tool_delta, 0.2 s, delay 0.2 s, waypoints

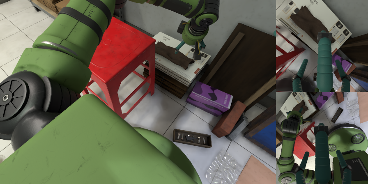R 238 135 247, -6 98 16, 76 15 -64, 98. L 224 434 501, 9 91 41, 84 -29 46, 98. Camera 771, 0 86 51, 100 0 0

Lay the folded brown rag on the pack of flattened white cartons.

done
